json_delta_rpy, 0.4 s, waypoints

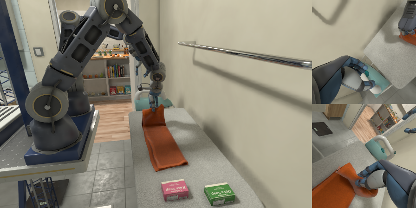R 586 111 990, 1 -17 -98, -3 98 -17, 2, tips 12 30 106, 19 43 106, 2 45 107, -11 38 103. L 554 342 1123, -26 0 -97, -97 0 26, 33, tips 12 -16 104, 18 -62 106, 3 -63 105, -10 -63 102. Camera 449 -755 1355, 16 92 -36, 98 -18 -1

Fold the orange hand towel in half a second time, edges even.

{"right": {"position": {"x": 2.2, "y": -92.1, "z": 24.9}, "rotation": {"roll": -0.1, "pitch": 0.1, "yaw": 0.1}, "grip": 0.00, "thumb": {"thumb_x": 1.8, "thumb_y": 20.8, "thumb_z": -7.2}, "index": {"index_x": -2.3, "index_y": -11.1, "index_z": -4.6}, "middle": {"middle_x": 1.1, "middle_y": -7.3, "middle_z": -3.6}, "ring": {"ring_x": 0.1, "ring_y": -0.4, "ring_z": -0.2}}, "left": {"position": {"x": 0.2, "y": -0.3, "z": -0.1}, "thumb": {"thumb_x": 0.1, "thumb_y": 0.7, "thumb_z": 0.0}, "index": {"index_x": 0.0, "index_y": -0.2, "index_z": 0.0}, "middle": {"middle_x": -0.1, "middle_y": 0.2, "middle_z": -0.2}, "ring": {"ring_x": -0.1, "ring_y": 0.2, "ring_z": -0.1}}}
